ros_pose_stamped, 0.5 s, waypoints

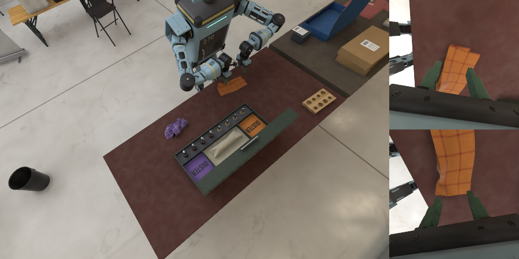R 316 -89 911, 0 0 -100, 100 -6 0, 50. L 326 94 912, 0 0 -100, 100 -5 0, 50. Base. Camera 1022 -785 2036, -41 21 -89, 60 79 -9
right_pose: {position: {x: 0.3158, y: -0.0886, z: 0.9114}, orientation: {x: -0.727, y: -0.687, z: 0.000, w: 0.001}}
right_gripper: {position: 0.0502}
left_pose: {position: {x: 0.3263, y: 0.0938, z: 0.9119}, orientation: {x: -0.726, y: -0.688, z: 0.001, w: 0.001}}
left_gripper: {position: 0.0504}
base: {forward: 0.0000, left: 0.0000, turn_left: 0.000}

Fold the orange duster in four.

right_pose: {position: {x: 0.3216, y: -0.0914, z: 0.8943}, orientation: {x: -0.740, y: -0.672, z: 0.001, w: 0.005}}
right_gripper: {position: 0.0474}
left_pose: {position: {x: 0.3381, y: 0.0894, z: 0.8937}, orientation: {x: -0.732, y: -0.681, z: 0.002, w: 0.005}}
left_gripper: {position: 0.0474}
base: {forward: 0.0001, left: -0.0002, turn_left: 0.000}
